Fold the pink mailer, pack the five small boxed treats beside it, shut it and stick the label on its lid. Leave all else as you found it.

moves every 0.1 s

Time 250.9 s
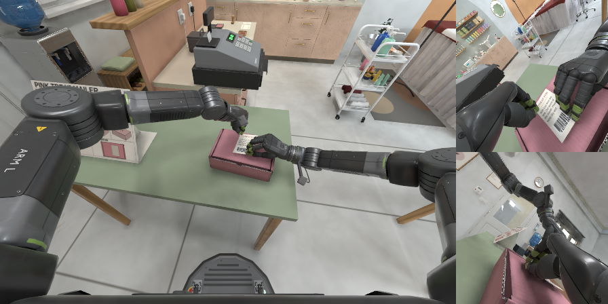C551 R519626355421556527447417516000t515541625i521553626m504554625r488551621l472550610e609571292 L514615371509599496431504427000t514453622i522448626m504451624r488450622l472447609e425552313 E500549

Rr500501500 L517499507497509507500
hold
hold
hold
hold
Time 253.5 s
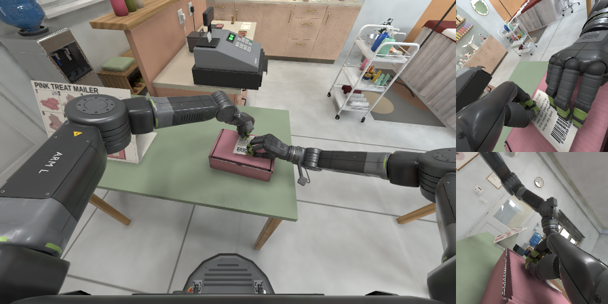C551 R519626354421556527447417516000t515541624i521553626m505553624r487552621l472550610e609571292 L518626373503600493426497433000t514453622i521448626m504451624r488450622l472447609e435558314 E500549

L499502499
hold
L499503498
hold
hold
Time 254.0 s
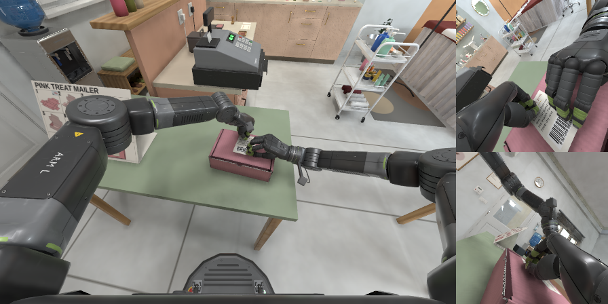C550 R519626355421556527447417516000t515541624i521553626m505553624r487552621l472550610e609571292 L518626373503600494426498433000t514453622i521449626m504451624r488450622l472447609e435559315 E500549

hold
Rt500503499i500498499
Rt499500500i500499500
Rt500499500i500501500m500501500r500501500l500501500
Rt500498500i500502500m500502500r500502500l500502500
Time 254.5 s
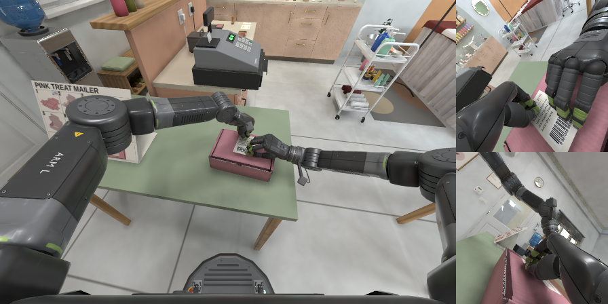C550 R519626355421556527447417516000t515540624i521554626m505553624r488552621l472551610e609571292 L518626373503600494426498433000t514453622i521449626m504451624r488450622l472447609e435559315 E500549

Rt500497500i500503500m500503500r500503500l500503500
Rt500497500i500503500m500504500r500504500l500504500
Rt500490500i500509500m500509501r500509500l500512500
Rt500488500r500509500
Rt500489499l500506500
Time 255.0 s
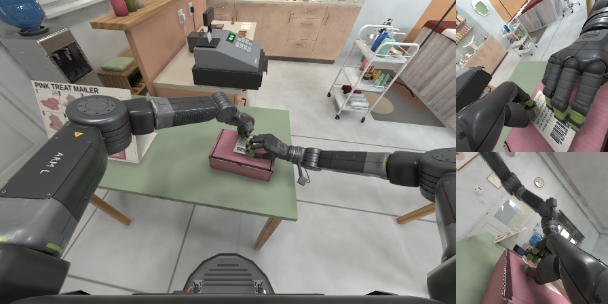C550 R519626355421555527447417516015t515532624i521562626m505562625r487562621l472562610e609571292 L518626373503600493426498433000t514453622i521449626m504451624r488450622l472447609e435559315 E500549

Rt500492500r500503501l500505500
Rt500494500
hold
Rm499500500
Rt500495501
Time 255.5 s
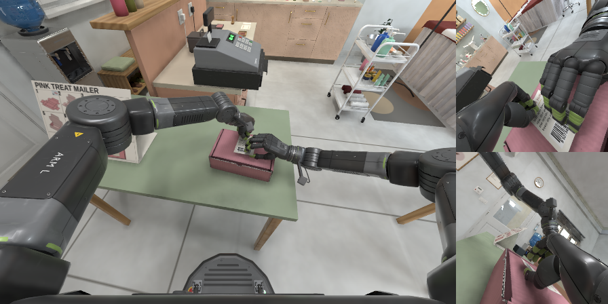C550 R519626355421555527447417516020t515529623i521564626m504564625r487565622l472566610e609571292 L518626373503600493426498433000t514453622i521449626m504451624r488450622l472447609e435559315 E500549

hold
Rt500495502
hold
hold
R503497497
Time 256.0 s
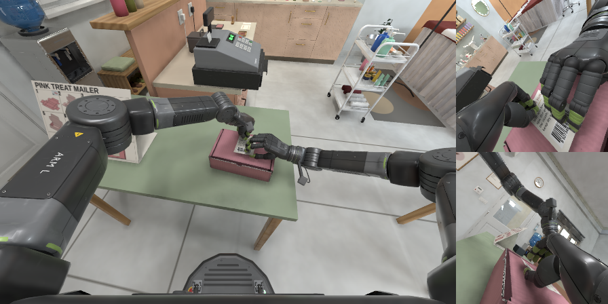C550 R519626355421555527447417516020t515529624i521564626m504564625r487565622l472567610e609571292 L518626373503600494426498433000t514453622i521449626m504451624r488450622l472447609e435559315 E500549

R508494494
R514492492t500496501
R519491491t500501501
R526488490t500504500
R532484489e519483483
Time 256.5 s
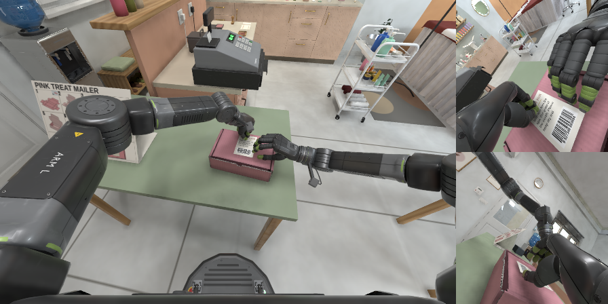C550 R528622351421556527447417516023t515526625i521564626m504564625r487565622l472567610e615567287 L518626373503600493426498433000t514453622i521449626m504451624r488450622l472447609e435559315 E500549

R537478487t500503499e521479480
R539473486
R540470486
R538470486 L498502499
R523481491
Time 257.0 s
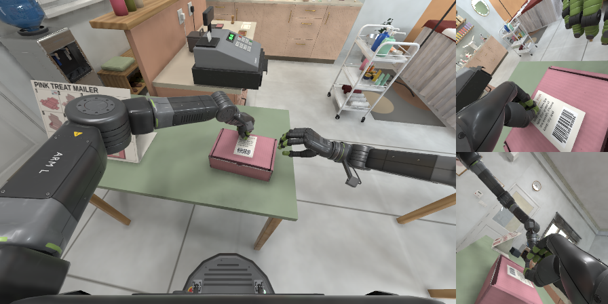C551 R546611345421556527447417516020t515529624i521564626m504564625r487565622l472567610e626557273 L518626373503600493426498433000t514453622i521449626m504451624r488450622l472447609e435559315 E500549

R508491496
hold
L498503499
hold
L498497497
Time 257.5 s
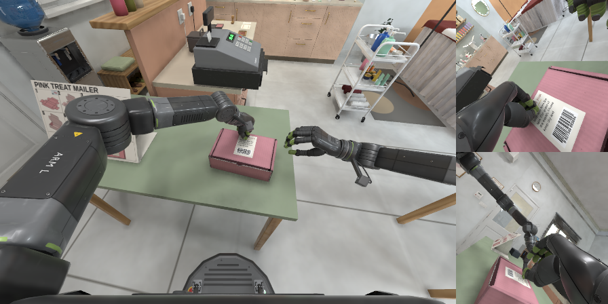C551 R550607344421556527447417516020t515529624i521564626m504564625r487565622l472567610e627556271 L518626373503600493426498433000t514453622i521449626m504451624r488450622l472447609e435559315 E500549

L498487493
L498482483
L496486467
L495497460e481487497
L496504466
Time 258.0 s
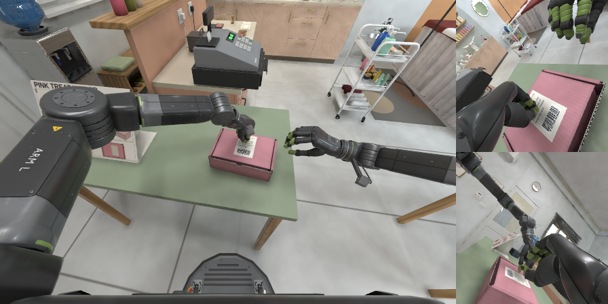C551 R550607344421555527447417516020t515529624i521564626m504564625r487565622l472567610e627556271 L517622362503600494426498433000t514453622i521449626m504451624r488450622l472447609e427553314 E500549

L498508479
L500512490
L500510497
hold
hold
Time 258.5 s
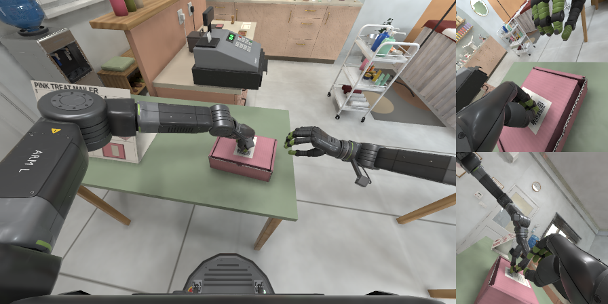C551 R550608344421556527447417516020t515529624i521564626m504564625r487565622l472567610e627556271 L517626357503600493426497433000t514453622i521449626m504451624r488450622l472447609e426555313 E500549

hold
L499499499
L499500499
hold
L499500499
L499500499
R499499499 L499500499
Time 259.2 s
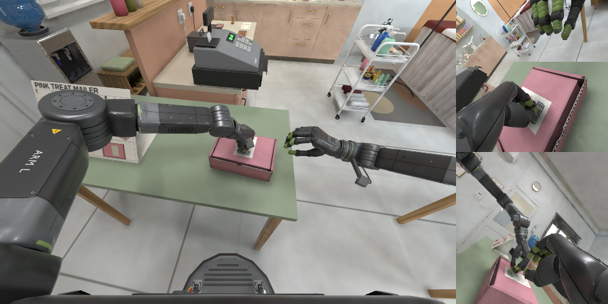C551 R550608344421556527447417516020t515529624i521564626m504564625r487565622l472567610e627556271 L517627357503600493426497433000t514453622i521449626m504451624r488450622l472447609e426555314 E500549

L499501499
hold
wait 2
R503494496t500495500i500506500m500506500r500506500l500506500 L497486498t504481490i498514494m500504498r499496501l499497501
R508490493t500489500i500511500m500511500r500510500l500510500 L493471497t502502499i500493500m500489501r499488501l499489502
R510488491t500484500i500516500m500514500r500513500l501513500 L483462497t502525503i501478501m499468503r499471501l499475501
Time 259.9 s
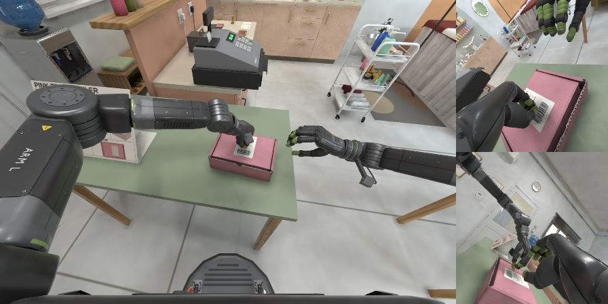C551 R552605342421556527447417516035t515522625i521572626m504572625r487572622l472574610e628555269 L515620356503600493426498433000t514454621i520445626m504445625r487442622l471440611e424553313 E500549

R510489491t500485500i500515500m500515501r500512500l501513500 L472465497t502533503i501472500m499465502r500470499l500473499
R509488491t500490500r500511500 L464468499t500533502i500475499m500478499l501480498e468481489
R509488490m500506500l499506499 L461470501i500486499m501492498l501489498e468481487
R509489490e506500484 L460471500l501495499e468483485
R510489491e506503483 L460470499t500503500e468485483
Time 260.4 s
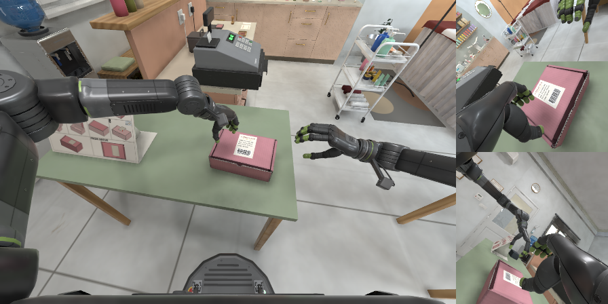C550 R558600338421556527447417516060t515510625i521584626m504585625r487585622l472586609e632553261 L497604356503600494426498433059t515490624i521416626m504416625r487415621l472414609e409543307 E500549

R509491491l500501500e503503491 L461470498e470488482
R508491492e504500488 L464472499e473490483
R505494495 L477482500
L490494499
hold
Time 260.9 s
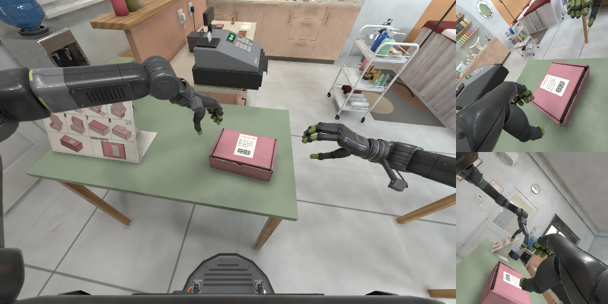C550 R561598336421556527447417516060t515509625i521584626m504585625r487585622l472587609e633554256 L486595356503600493426498433060t515491624i521416626m504416625r487415621l473413609e398539301 E500549

hold
hold
hold
hold
L499499499
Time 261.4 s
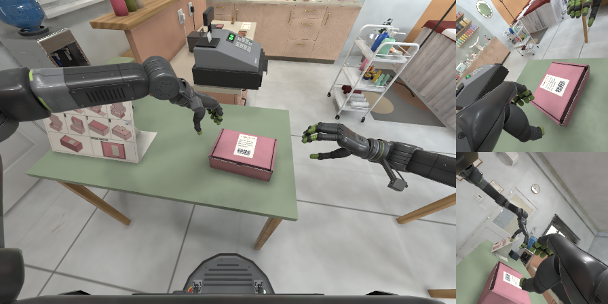C550 R561598336421556527447417516060t515509625i521584626m504585625r487585622l472587609e633554256 L486595356503600493426497433060t515491624i521416626m504416625r487415621l473413609e398539301 E500549

hold
hold
hold
hold
hold
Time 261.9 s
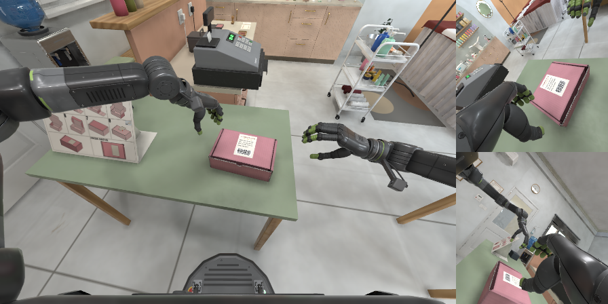C550 R561598336421555527447417516060t515509625i521584626m504585625r487585622l472587609e633554256 L486595356503600493426497433060t515491624i521416626m504416625r487415621l473413609e398539301 E500549

done
